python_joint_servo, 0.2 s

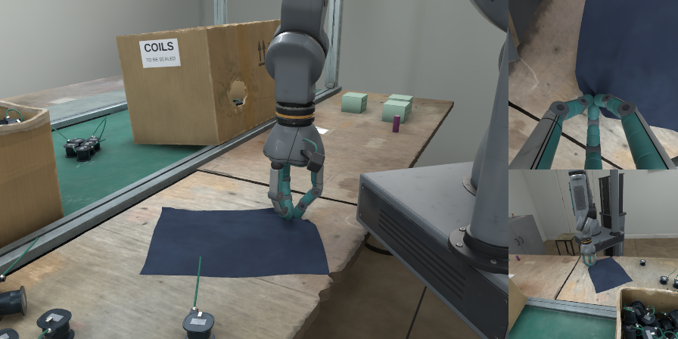R joints -56 34 138 -4 8 -4, 247 273 777, 1 0 -100, 50 86 0, 2, tips 0 -8 148, 8 5 148, -8 5 148. Torso joints 466. Camera -405 523 1115, 90 -26 -36, -27 -96 0
arm.servo_j([-0.972, 0.599, 2.413, -0.068, 0.145, -0.078])
arm.gripper.move(0.002)
arm.move_thumb(0.000, -0.008, 0.148)
arm.move_index(0.008, 0.005, 0.148)
arm.move_middle(-0.008, 0.005, 0.148)
torso.move(0.466)

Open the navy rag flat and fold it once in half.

arm.servo_j([-0.970, 0.604, 2.411, -0.066, 0.143, -0.081])
arm.gripper.move(0.009)
arm.move_thumb(0.000, 0.008, 0.139)
arm.move_index(-0.013, -0.007, 0.134)
arm.move_middle(0.013, -0.007, 0.134)
